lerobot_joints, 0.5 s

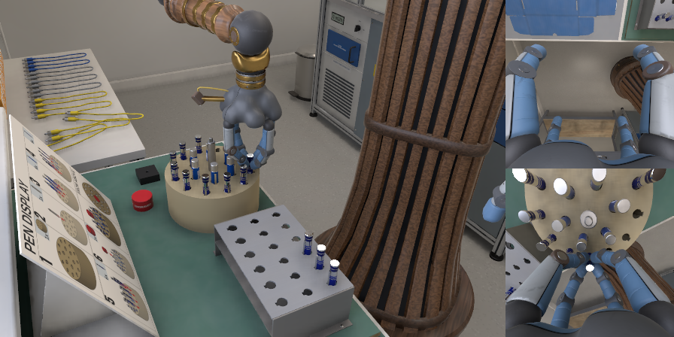R joints 69 78 -99 132 75 -91 -97, 496 -282 942, 0 0 -100, -94 33 0, 11, tips 0 -15 179, 15 0 178, 0 16 178, -15 0 178. L joints 52 101 -87 98 102 -91 148, 701 293 1149, 0 0 -100, 20 -98 0, 195, tips 0 110 179, 110 0 179, 0 -110 179, -110 0 179. Torso joints 348. Camera 1229 142 1482, -72 -41 -56, -50 87 1
{"right_j1.pos": 69.2, "right_j2.pos": 78.4, "right_j3.pos": -99.2, "right_j4.pos": 132.3, "right_j5.pos": 75.1, "right_j6.pos": -91.1, "right_j7.pos": -96.7, "right_grip.pos": 5, "right_thumb_x.pos": 0.0, "right_thumb_y.pos": -14.6, "right_thumb_z.pos": 178.7, "right_index_x.pos": 15.2, "right_index_y.pos": -0.1, "right_index_z.pos": 177.8, "right_middle_x.pos": 0.1, "right_middle_y.pos": 15.7, "right_middle_z.pos": 178.2, "right_ring_x.pos": -15.4, "right_ring_y.pos": -0.1, "right_ring_z.pos": 178.1, "left_j1.pos": 52.5, "left_j2.pos": 101.3, "left_j3.pos": -86.9, "left_j4.pos": 98.1, "left_j5.pos": 101.6, "left_j6.pos": -91.2, "left_j7.pos": 147.6, "left_grip.pos": 100, "left_thumb_x.pos": 0.0, "left_thumb_y.pos": 109.7, "left_thumb_z.pos": 178.8, "left_index_x.pos": 109.7, "left_index_y.pos": 0.0, "left_index_z.pos": 178.8, "left_middle_x.pos": 0.0, "left_middle_y.pos": -109.7, "left_middle_z.pos": 178.9, "left_ring_x.pos": -109.8, "left_ring_y.pos": 0.0, "left_ring_z.pos": 178.8, "t1.pos": 348.0}

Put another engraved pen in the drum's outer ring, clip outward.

{"right_j1.pos": 68.5, "right_j2.pos": 80.5, "right_j3.pos": -95.8, "right_j4.pos": 133.0, "right_j5.pos": 78.9, "right_j6.pos": -92.4, "right_j7.pos": -95.8, "right_grip.pos": 10, "right_thumb_x.pos": 0.0, "right_thumb_y.pos": -19.6, "right_thumb_z.pos": 178.0, "right_index_x.pos": 18.8, "right_index_y.pos": -0.1, "right_index_z.pos": 177.6, "right_middle_x.pos": 0.1, "right_middle_y.pos": 19.3, "right_middle_z.pos": 178.1, "right_ring_x.pos": -19.0, "right_ring_y.pos": -0.1, "right_ring_z.pos": 177.9, "left_j1.pos": 52.5, "left_j2.pos": 101.3, "left_j3.pos": -87.0, "left_j4.pos": 98.1, "left_j5.pos": 101.5, "left_j6.pos": -91.1, "left_j7.pos": 147.7, "left_grip.pos": 100, "left_thumb_x.pos": 0.0, "left_thumb_y.pos": 109.7, "left_thumb_z.pos": 178.8, "left_index_x.pos": 109.7, "left_index_y.pos": 0.0, "left_index_z.pos": 178.8, "left_middle_x.pos": 0.0, "left_middle_y.pos": -109.7, "left_middle_z.pos": 178.9, "left_ring_x.pos": -109.8, "left_ring_y.pos": 0.0, "left_ring_z.pos": 178.8, "t1.pos": 349.2}
